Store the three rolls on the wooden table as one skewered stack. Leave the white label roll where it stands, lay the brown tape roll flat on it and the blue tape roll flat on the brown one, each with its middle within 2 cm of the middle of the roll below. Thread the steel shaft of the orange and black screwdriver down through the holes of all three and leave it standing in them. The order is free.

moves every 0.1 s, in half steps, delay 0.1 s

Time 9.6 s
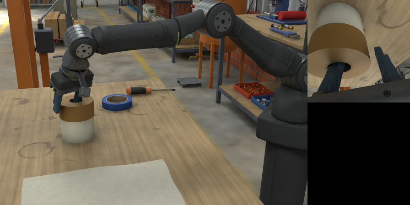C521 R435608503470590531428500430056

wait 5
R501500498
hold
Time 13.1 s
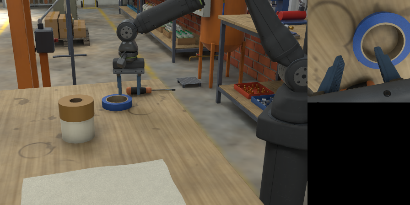C521 R477622572500600500400500495056

R500546500
R500532500
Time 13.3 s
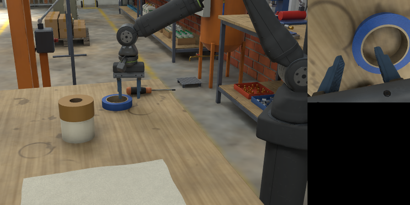C521 R477628572500600500400500495056

R500516500
hold
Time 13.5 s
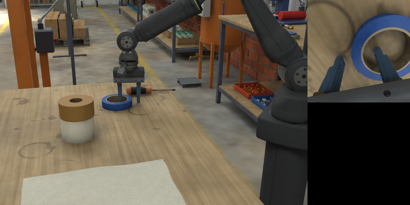C521 R477631572500600500400500495043

hold
R500500500500500500471
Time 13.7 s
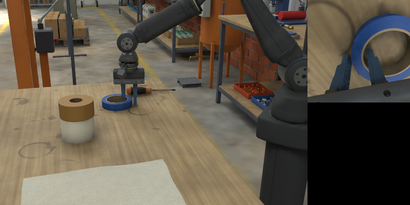C521 R477632572500600500400500495029

hold
hold
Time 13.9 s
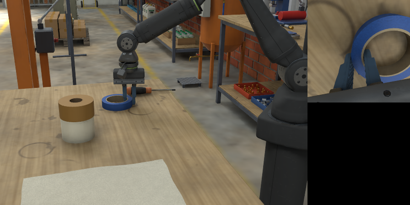C521 R477632572500600500400500495018

hold
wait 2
R498476496500506500500
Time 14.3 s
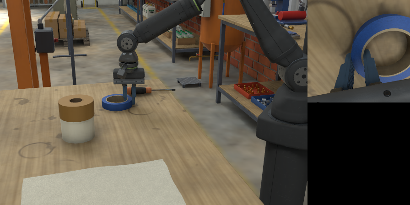C521 R477632572500600500400500495018

R496450489500512500500
R489428474500516500500
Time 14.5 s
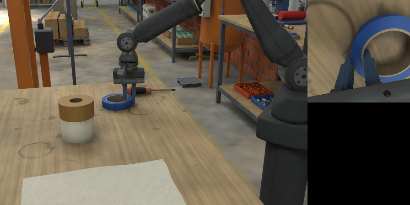C521 R477630572500600500400500497018

R483418457500520500500
R478420440500522500500
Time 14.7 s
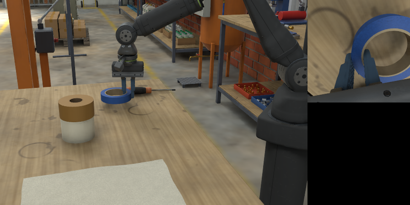C521 R476623569500600500400500503018

R473436429500522500500
R468446420500524500500
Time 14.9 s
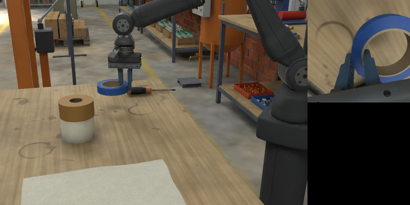C521 R474613563500600500401500512018

R467452414498524499500
R465460410498522499500
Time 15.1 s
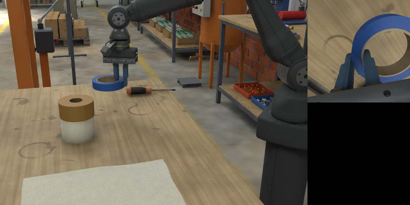C521 R471607554500600501402500521018

R465464408499522502500
R464472409499522502500
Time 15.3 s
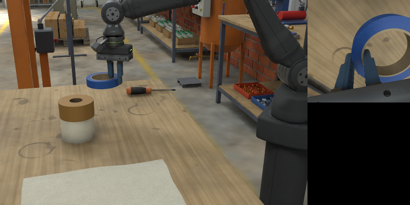C521 R467602544501600500404501529018

R464476409500522500500
R465482405500522500500
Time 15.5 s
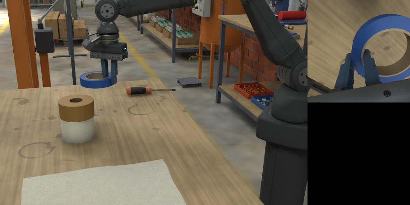C521 R463599534500600500407500538018

R465486405499522502500
R461492402499522502500
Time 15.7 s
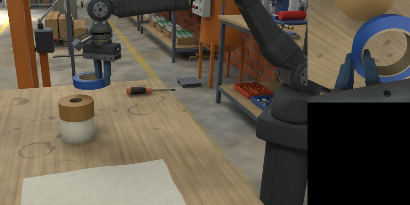C521 R459597524501600500411500545018

R464498409500522500500
R472506425500516500500
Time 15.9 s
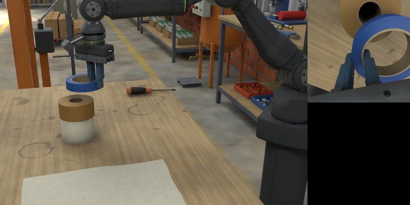C521 R455596513500600500415500553018

R480514447500508500500
R489510471
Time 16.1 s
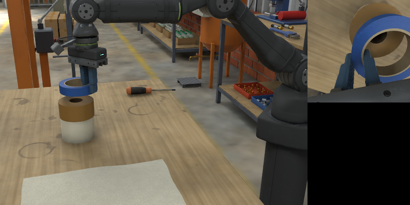C521 R452597504501600500419500559018

hold
hold
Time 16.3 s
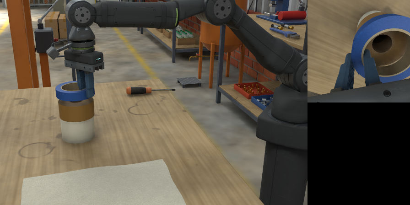C521 R451598500501600500420500560018

hold
hold
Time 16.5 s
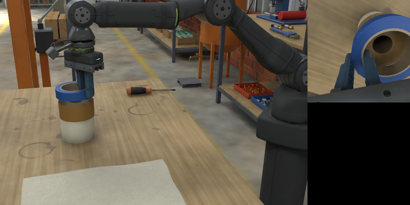C521 R451598500501600500420500560018

R499514502
R500526503
R502522501
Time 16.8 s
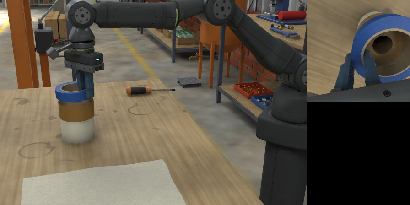C521 R451599501500600500420500560018

R500510500500500500538
hold
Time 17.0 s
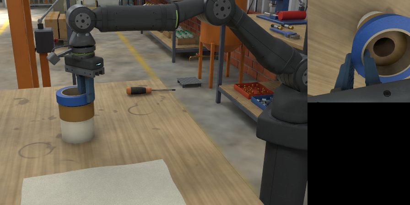C521 R451602501501600500420500560018

hold
hold
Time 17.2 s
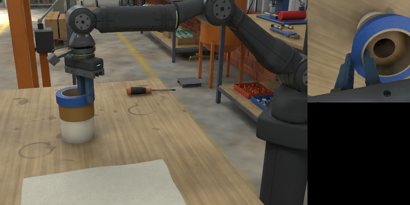C521 R451602501500600500420500560019

hold
hold
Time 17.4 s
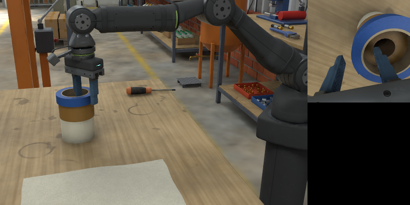C521 R451602501501600500420500560056

hold
hold
R500470500
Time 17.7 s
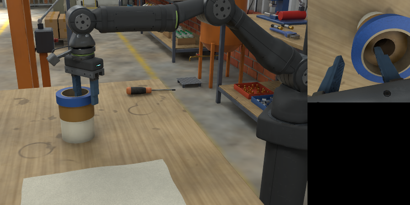C521 R451602501501600500420500560056

R502442507502502501500
R512452540504508498500
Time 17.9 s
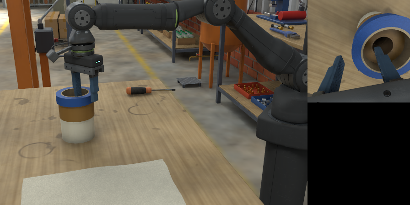C521 R451598501500600500420500560056

R519480577508516493500
R523500595510520490500
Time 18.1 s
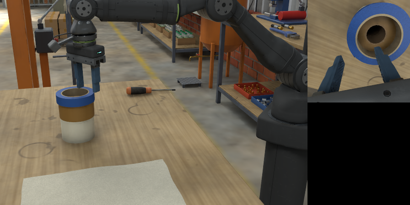C521 R452594507502600502422500563056

R525510599511520489500
R526516601510520490500
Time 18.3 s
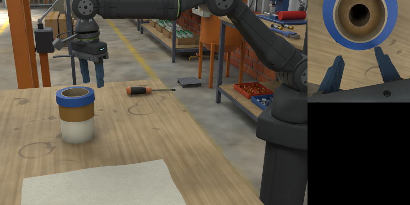C521 R455594518506600506428500569056

R528518602510520490500
R528520602511520489500
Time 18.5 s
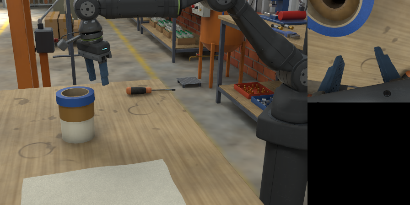C521 R458596529510599509433500574056

R526522601510520487500
R526522598509520489500
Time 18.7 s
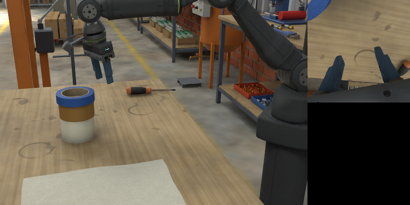C521 R461599540515598512439500579056

R527524596509520489500
R527524596508520486500
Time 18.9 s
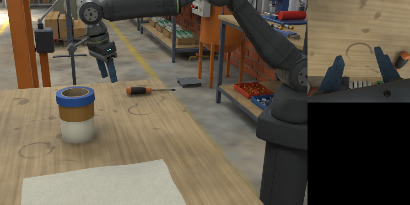C521 R463601551520597513446500584056

R527526596508520486500
R527528593507520488500
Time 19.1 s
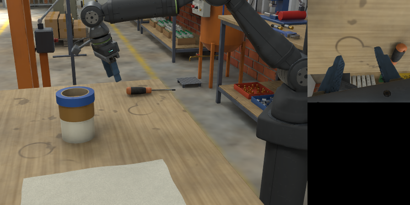C521 R466604562526595514452500588056

R528528595505520486500
R528530595505520486500
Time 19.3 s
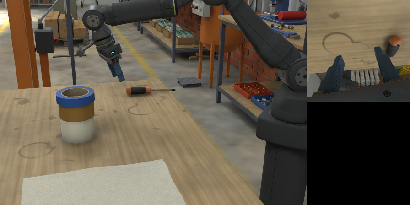C521 R469607573532594514460500591056

R528534595505520486500
R529538593505520486500
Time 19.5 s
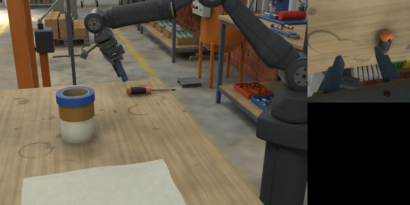C521 R472610583538592513467500594056

R528540585505518486500
R523540565503512490500
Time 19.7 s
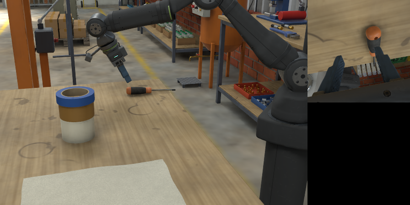C521 R476615593543589511474500597056

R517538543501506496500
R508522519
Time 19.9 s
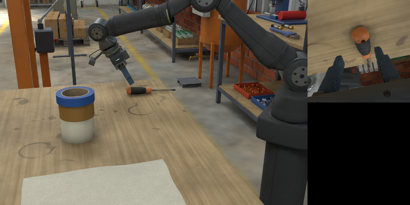C521 R478619600547588510478500598056

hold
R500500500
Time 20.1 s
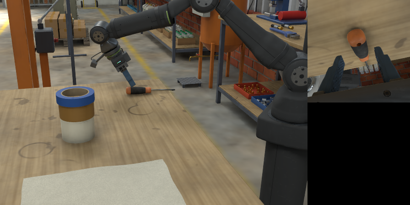C521 R479621601547588510478500598056

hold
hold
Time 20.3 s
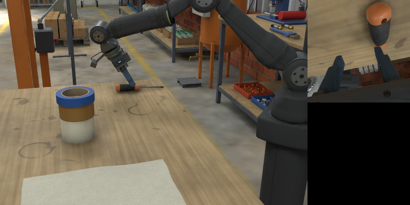C521 R479621601547588510478500598056

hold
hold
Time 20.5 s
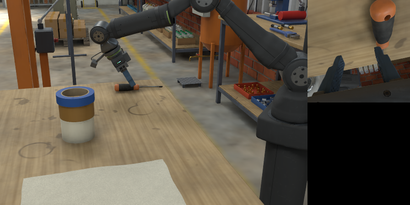C521 R479621601547588510478500598056

hold
R486490509
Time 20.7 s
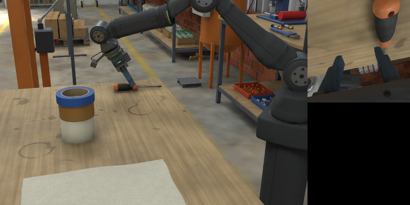C521 R479621601547588510478500598056

R470482520
R452486536
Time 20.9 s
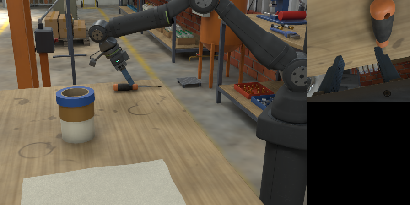C521 R476619603547588510478500598056

R439496547
R450512542500498500500
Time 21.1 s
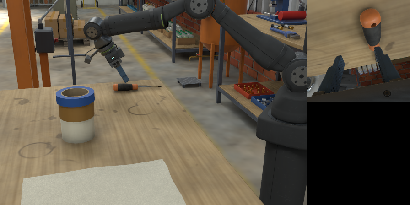C521 R472618605547588510478500598056

R471520528
R486516515
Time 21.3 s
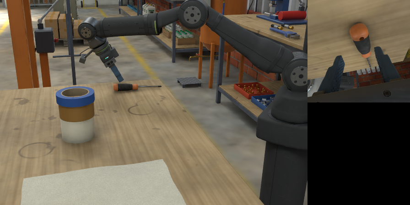C521 R466620611547588510477500597056

hold
hold
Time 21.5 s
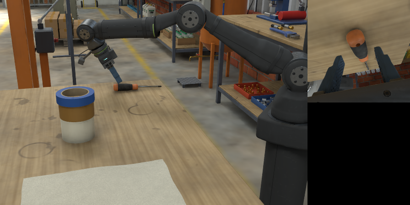C521 R465621612547588511477500597056

hold
R516528502
R529552505500500500489
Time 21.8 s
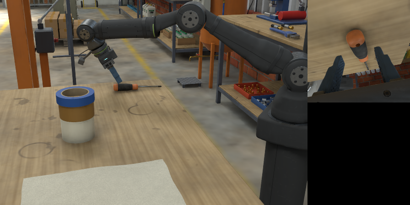C521 R465621612547588511477500597056

R528548506
R516530505
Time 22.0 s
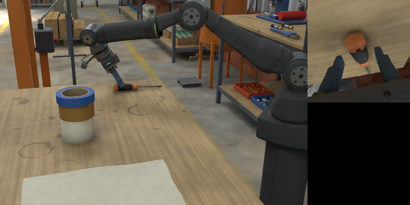C521 R468627613547588511477500597056

R508516503
hold
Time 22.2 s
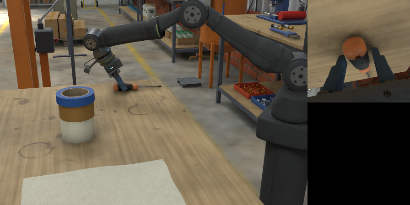C521 R470631613547588511477500597045

hold
R500500500500500500460
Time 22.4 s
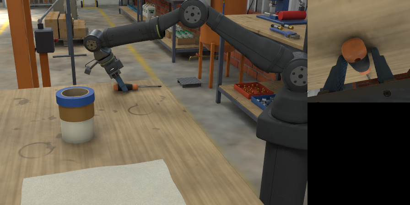C521 R470631613547588511477500597045

R500500500500500500460
R500500500501500498490
